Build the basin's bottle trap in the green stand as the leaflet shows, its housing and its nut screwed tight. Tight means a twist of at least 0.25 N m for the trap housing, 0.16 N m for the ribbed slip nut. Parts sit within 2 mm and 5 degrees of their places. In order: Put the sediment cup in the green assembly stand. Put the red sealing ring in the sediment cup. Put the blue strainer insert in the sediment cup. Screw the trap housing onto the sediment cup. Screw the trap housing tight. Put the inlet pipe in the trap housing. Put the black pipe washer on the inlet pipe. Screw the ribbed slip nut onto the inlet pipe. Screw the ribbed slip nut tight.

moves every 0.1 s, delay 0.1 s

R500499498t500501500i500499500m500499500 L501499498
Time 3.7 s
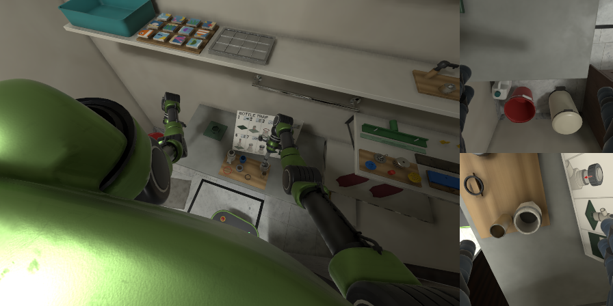C564 R559708352500600500545500589126t500425646i512574647m488574647e561626285 L415708390500600500455500411126t500575645i512426647m488426647e444636323

R497499502503497500500
R492499508507492501500
R486498516513485501500t500502501i500499501m500499501 L500498499
R480498522518479501500t500506502i500496501m500496501
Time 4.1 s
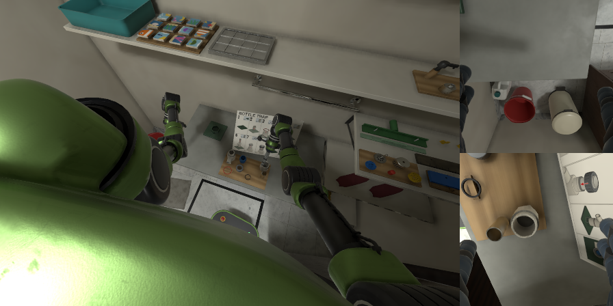C564 R557708354499600505541496591126t500426646i512573647m488573647e560626284 L416708390500600499455499411126t500575645i512426647m488426647e444636323

R477496521519473501500t500502500i500499500m500499500
R476494515517467500500t500509503i500493502m500493502
R480492509514464498500t500500499i500499499m500499499
R485493504512462497500t500501499i500498499m500498499
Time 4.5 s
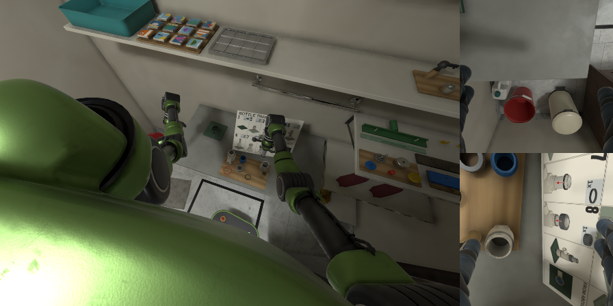C564 R550707362494597524509476597119t500432648i512568648m488568648e556630281 L415708390500600499455500411126t500575645i512426647m488426647e444635323

R492494503511463495500i500499498m500499498
R498495504512463494500t500501499i500497499m500497499
R504496505512463492500t500503499i500496499m500496499
R510498504511463490500t500504499i500495500m500495500
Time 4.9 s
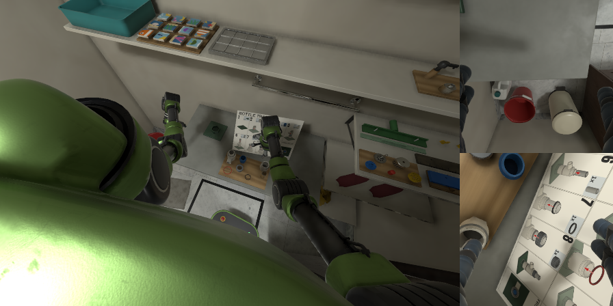C564 R547705364486593533465464587116t500433646i512565647m488565647e553635275 L416708390500600499455499411126t500575645i512426647m488426647e444635323

R515501501509463488500t500504499i500495500m500495500
R518504497507463487500t500505500i500494500m500494500
R519507492504463487500t500505500i500495500m500495500
R519510488501464487500t500506500i500495500m500495500
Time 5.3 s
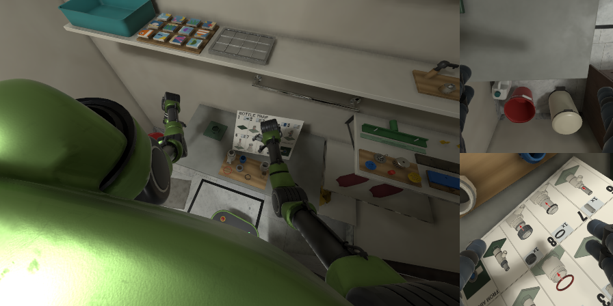C564 R552706364483592535423465554102t500439645i512558646m488558646e553640268 L416708390500600499455500411126t500575645i512426647m488426647e444635323

R517513485498464487500t500505500i500495500m500495500
R515516481496464486500t500505500i500495500m500495500
R513518478494463486500t500506500i500495500m500495500
R510519476491464487500t500506501i500495501m500495501
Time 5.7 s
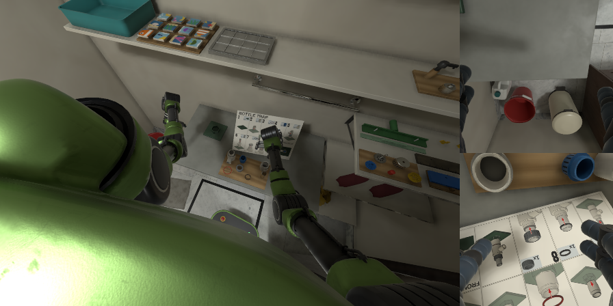C564 R557710360484595525405479521092t500444645i512553646m488553646e553643264 L415708390500600499455500411126t500575645i512426647m488426647e444635323

R508520474489464488500t500514500i500489500m500489500
R506520473488465488500t500504500i500497500m500497500
R504523474489469489500t500508500i500494500m500494500
R503526479490475491500t500496500i500503500m500503500
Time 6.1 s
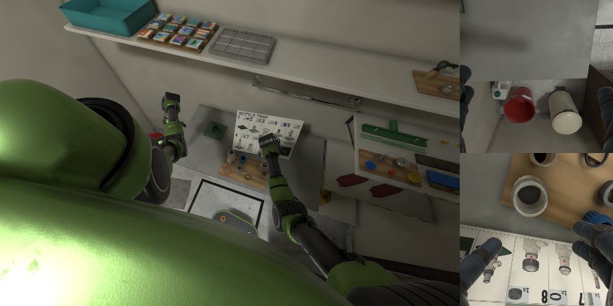C564 R560718351492599507402493481075t500454646i512546647m488546647e553645259 L415708390500600499455500411126t500575645i512426647m488426647e444635323

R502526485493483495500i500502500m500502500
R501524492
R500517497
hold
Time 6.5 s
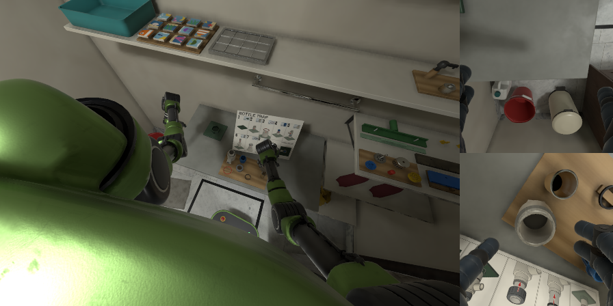C564 R561726347497600498407496462079t500451646i512547647m488547647e553646258 L416708390500600499455500411126t500575645i512426647m488426647e444635323

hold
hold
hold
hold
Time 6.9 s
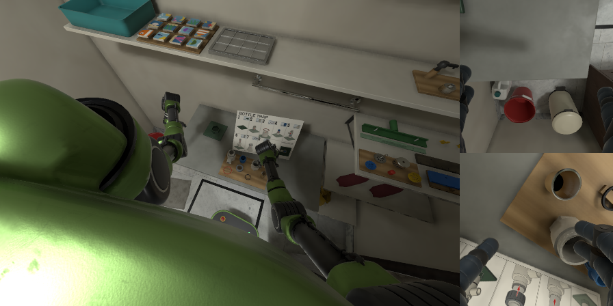C564 R560728347497600498407496462080t500451646i512547647m488547647e552645258 L415708390500600499455500411126t500575645i512426647m488426647e444635323

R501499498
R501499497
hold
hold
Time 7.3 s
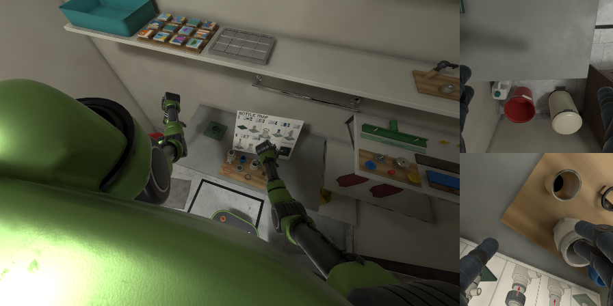C564 R561728346497600498407497462080t500451646i512547647m488547647e553646258 L416708390500600499455499411126t500575645i512426647m488426647e444635323

hold
R492496500
R482494502501498500500
R469492504501496500500
R462493505500495500500
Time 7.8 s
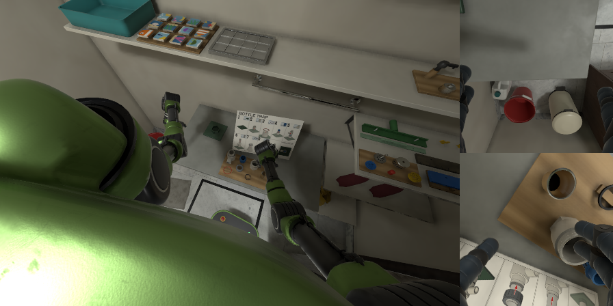C564 R558727347497600498408497462080t500451646i512547647m488547647e552646258 L415708390500600499455500411126t500575645i512426647m488426647e444635323

R464498504500495500500 L500499498
R472504503500496500500
R484506501
R493503500
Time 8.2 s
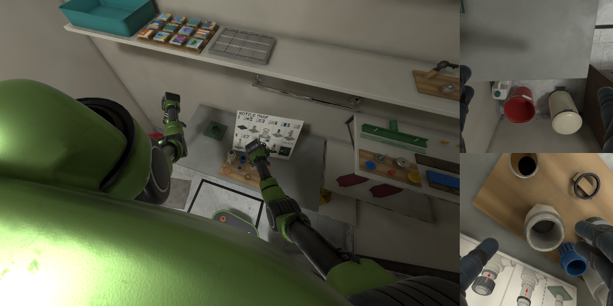C564 R547726348498600498410497457080t500451646i512547647m488547647e548644260 L416708390500600499455500411126t500575645i512426647m488426647e444635323

hold
hold
hold
hold
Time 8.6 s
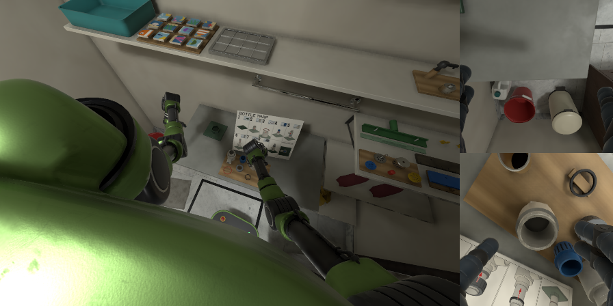C564 R544727349497600498410497456080t500451646i512547647m488547647e547644261 L416708390500600499455499411126t500575645i512426647m488426647e444635323

R500506499
R500514500501500500500
R500522500
R500526500
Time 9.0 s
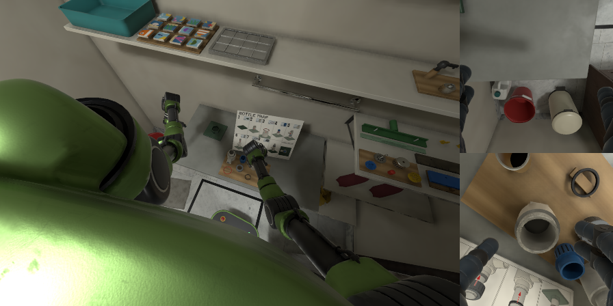C564 R544730349497600499410497456080t500451646i512547647m488547647e547643262 L416708390500600499455500411126t500575645i512426647m488426647e444635323

R500524499
R500520498
R500514498
R500509498
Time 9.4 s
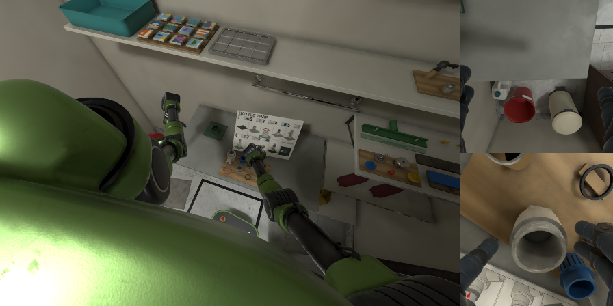C564 R544739349497600499410497456080t500451646i512547647m488547647e545639269 L416708390500600499455500411126t500575645i512426647m488426647e444635323

hold
hold
hold
Rt500504500i500496500m500496500
Rt500511500i500488500m500488500
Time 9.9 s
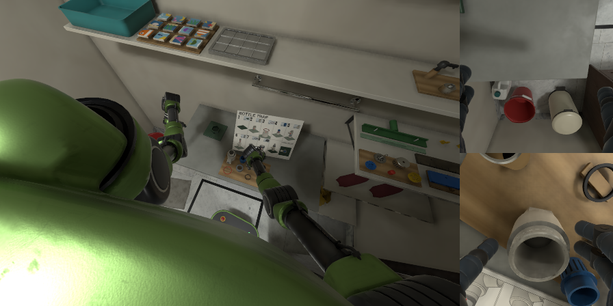C564 R544741349497600499410497456080t500451646i512547647m488547647e545638270 L416708390500600499455500411126t500575645i512426647m488426647e444635323

Rt500511500i500488500m500488500
Rt500512500i500488500m500488500
Rt500512500i500488500m500488500
Rt500503500i500497500m500498500
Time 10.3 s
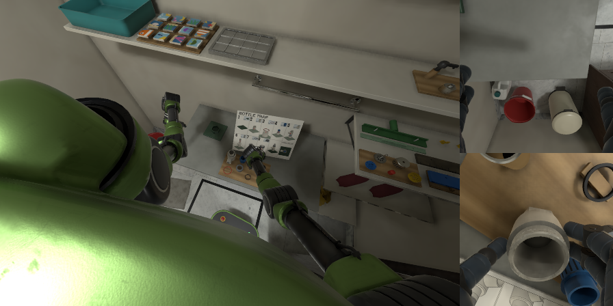C564 R544741349497600499410497456054t500463646i512535647m488535647e545638270 L416708390500600499455500411126t500575645i512426647m488426647e444635323

Rt500509498i500493499m500494499
Rt500518495i500487497m500488497
Rt500522494i500483496m500484496
Rm500484496
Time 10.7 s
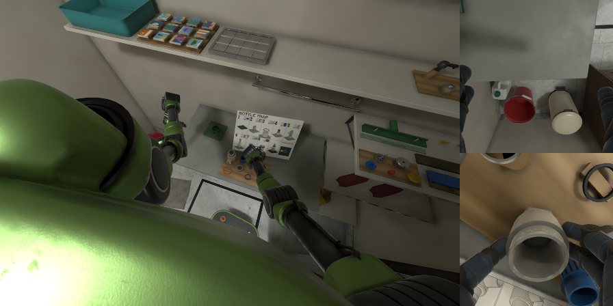C564 R544741349497600499410497456050t500466645i512533647m488533647e545638270 L416708390500600499455500411126t500575645i512426647m488426647e444635323

Rt500522494i500480495m500481496
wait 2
R501491499500497500500
R501482499500494500500
R501474498500489500500
R501468498500485500500
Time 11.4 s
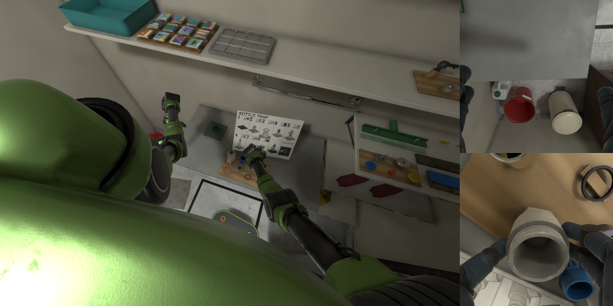C564 R544736349498600499413497451050t500466645i512533647m488533647e546641265 L416708390500600499455499411126t500575645i512426647m488426647e444635323

R500465498500481500500
R501463498500479500500
R501464498500479500500
R501466499500480500500
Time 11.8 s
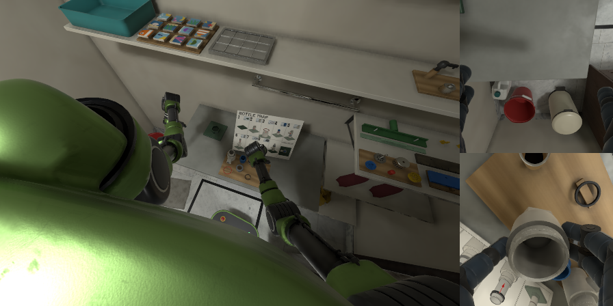C564 R544724349498600498427497432050t500466645i512533647m488533647e548647255 L416708390500600499455500411126t500575645i512426647m488426647e444635323

R500471499500483500500
R500477499500486500500
R500485499
R500492498500496500500
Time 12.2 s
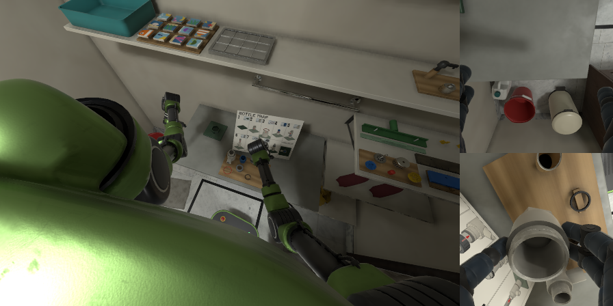C564 R544716349499600498439497420050t500466645i512533647m488533647e549648252 L415708390500600499455499411126t500575645i512426647m488426647e444635323

R500497498
hold
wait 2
R501496499e500496501 L501495498e500495502
R501492499e500492501 L501491498e500491502
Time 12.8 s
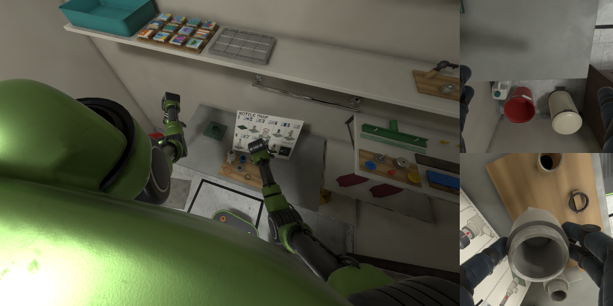C564 R544715349499600498441497419050t500466645i512533647m488533647e550648251 L416708390500600499455499411126t500575645i512426647m488426647e444635323

R501490499e500490501 L501490499e500489502
L500493498
hold
hold
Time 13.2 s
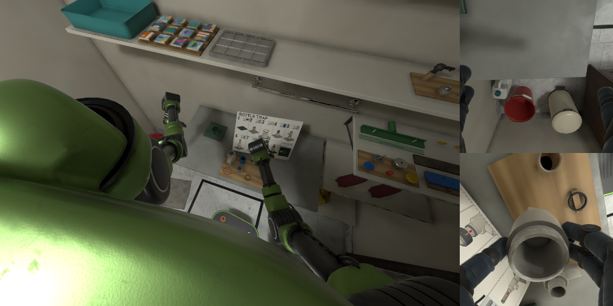C564 R544715349499600498441497419050t500466645i512533647m488533647e550648251 L416708390500600499455500411126t500575645i512426647m488426647e444636323

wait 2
R500499498 B501502500
B502508500
B504516500
B507523500
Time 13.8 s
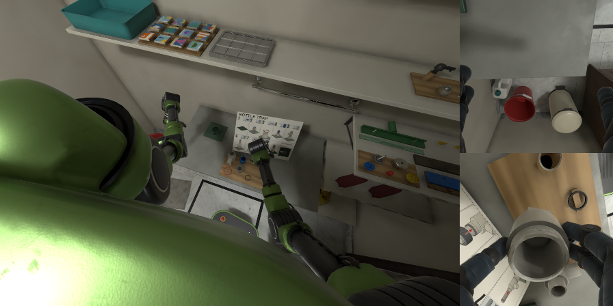C563 R543715350498600498441497419050t500466645i512533647m488533647e547648253 L415707391500600500455500411126t500575645i512426647m488426647e441635325

B509530500
B511536501
B513542501
B514546500
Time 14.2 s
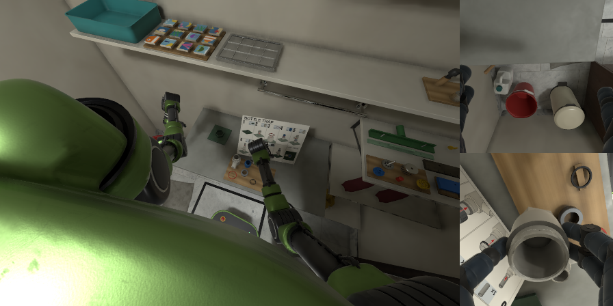C564 R544715350498600498441497419050t500466645i512533647m488533647e547648254 L415708390500600500455500411126t500575645i512426647m488426647e441635326

B515550500
B516554501
B517557501
B517558500
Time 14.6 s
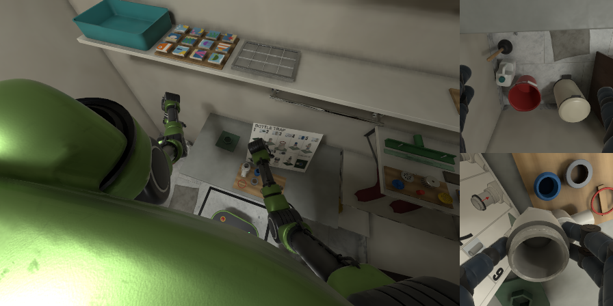C564 R544715350498600498441497419050t500466645i512533647m488533647e549648252 L415707390500600500455500411126t500575645i512426647m488426647e443635324

B518559500
B518559501
B517558501
B516555500
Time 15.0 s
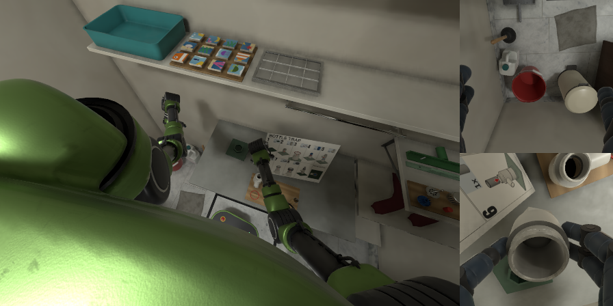C564 R544715349499600497441497419050t500466645i512533647m488533647e548648253 L416708390500600499455499411126t500575645i512426647m488426647e442635325

B516552500
B515548501
B513544501
B511538500
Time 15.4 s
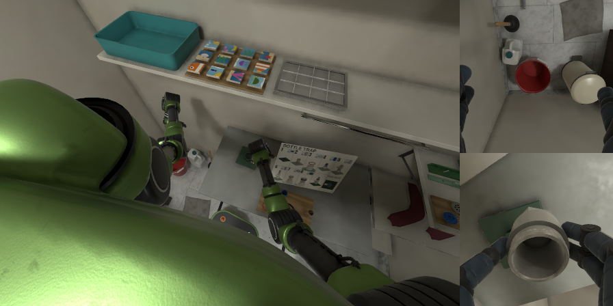C564 R545715349499600497441497419050t500466645i512533647m488533647e549648252 L416708390500600499455499411126t500575645i512426647m488426647e443636324

B509532500
B508525500
L502497497 B506518500
B503511500
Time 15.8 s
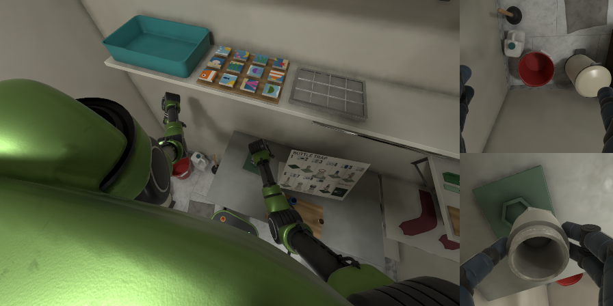C564 R545715348499600497441497419050t500466645i512533647m488533647e551648250 L416708389500600499455499411126t500575645i512426647m488426647e445636322

hold
hold
hold
hold
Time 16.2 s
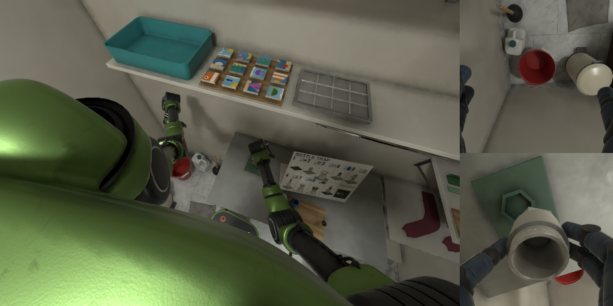C564 R545715349499600498441497419050t500466645i512533647m488533647e550649250 L416708390500600499455499411126t500575645i512426647m488426647e445636322

hold
R500500500 L499500500
R502501501500498500500
R506504502500495500500
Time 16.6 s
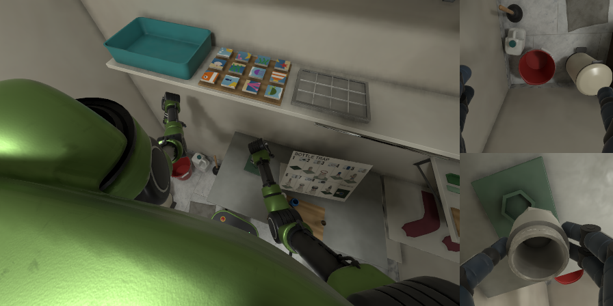C564 R544715349499600498441497419050t500466645i512533647m488533647e550648252 L415708390500600499455499411126t500575645i512426647m488426647e444635323

R509511504500489500500
R510518505501484500500
R509523505501481501500
R508526505501480500500
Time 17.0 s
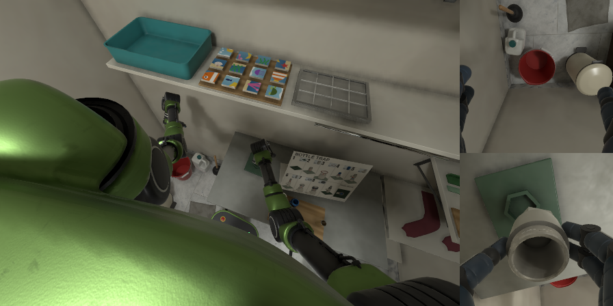C564 R547719351499600497450497413050t500466645i512533647m488533647e551648252 L416708390500600499455500411126t500575645i512426647m488426647e444636323

R508526506500479500500
R507525505500480500500
R507521504501483501500
R506517502501487501500
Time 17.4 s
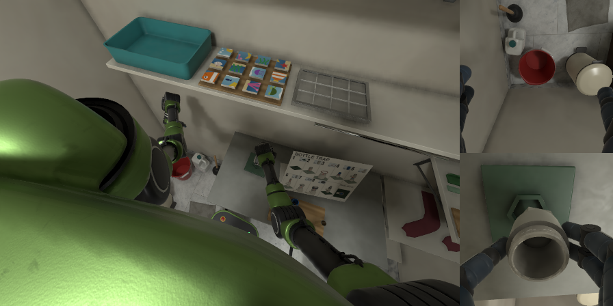C564 R549728353500600497473497404050t500466645i512533647m488533647e552647255 L416708390500600499455500411126t500575645i512426647m488426647e444636323

R504509501501492500500
hold
hold
hold
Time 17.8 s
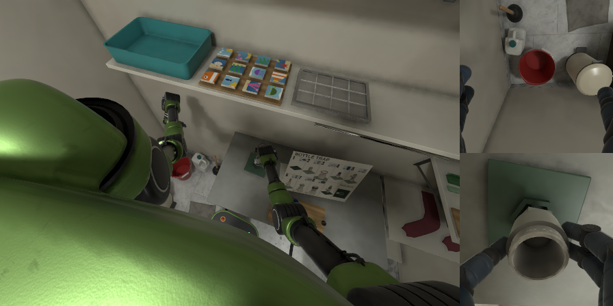C564 R550733354500600497484497401050t500466645i512533647m488533647e553646257 L416708390500600499455500411126t500575645i512426647m488426647e444636323

R500500498
R500502499500499500500
R500504500500498500500
R501505500
R501505500500498501500
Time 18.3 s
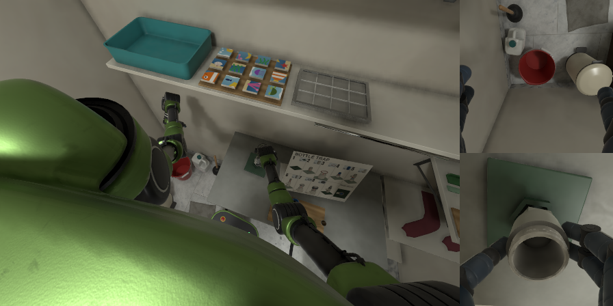C564 R550734355500600497486497401050t500466645i512533647m488533647e553646258 L416708390500600499455500411126t500575645i512426647m488426647e444636323

R501506499
R500506500
R500506499
R500505499
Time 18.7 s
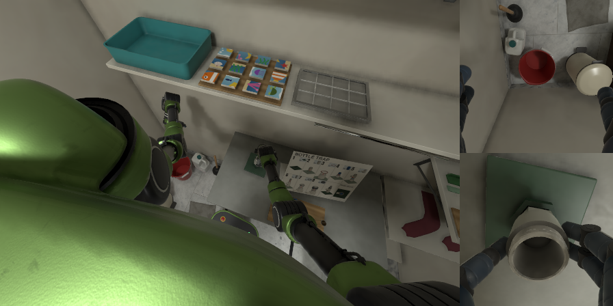C564 R551736355499600497487497401050t500466645i512533647m488533647e553645260 L416708390500600499455500411126t500575645i512426647m488426647e444636323

R500506498
R500506499
R500506498
R500506499
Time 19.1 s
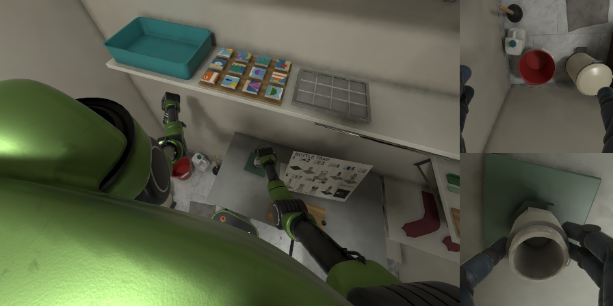C564 R550738355499600497487497401050t500466645i512533647m488533647e553644261 L416708390500600499455500411126t500575645i512426647m488426647e444636323

R501506499
R501506499
R501505498
R500503498
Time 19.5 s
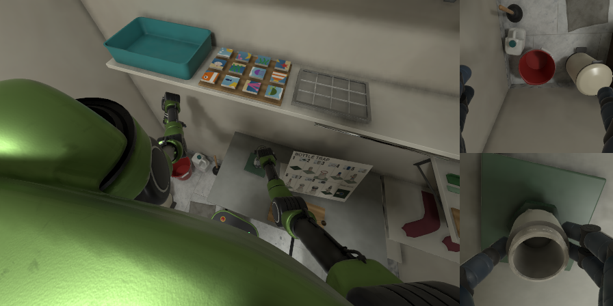C564 R551741355499600497487497401050t500466645i512533647m488533647e553643263 L416708390500600499455500411126t500575645i512426647m488426647e444636323

hold
hold
Rt500520495i500481495
R500500498500499500500t500510498i500491498m500491498
Rt500499500i500500501m500501500
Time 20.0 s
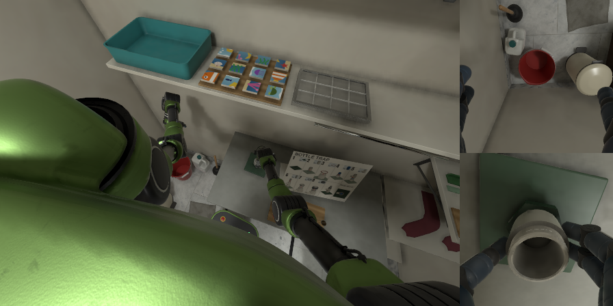C564 R550742355499600497487497401050t500466645i512533647m488532647e553643264 L416708390500600499455500411126t500575645i512426647m488426647e444636323

R501499499t500499500i500502500m500502500
R501497499t500498500i500503500m500503500
R501488499501502500500t500497500i500504500m500504500
R501478497501506500500t500491500i500508500m500509500
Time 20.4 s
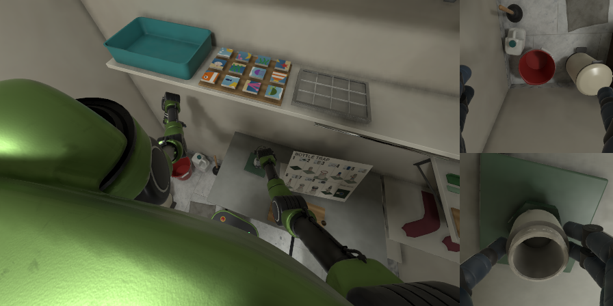C564 R551741355499600497488497401056t500463645i512536647m488536647e553643262 L416708390500600499455499411126t500575645i512426647m488426647e444636323

R502467493500511500500i500508500
R504462485500517500500
R507467472500521500500
R511477459500523500500i500501500
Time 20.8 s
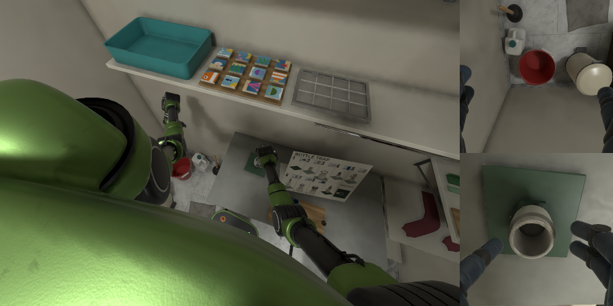C564 R551731352499600497474497403071t500455645i512544647m488543647e553647256 L416708390500600499455499411126t500575645i512426647m488426647e444636323

R514488450500523500500
R516494446500524500500
R516498445499524500500
R516501445499524499500
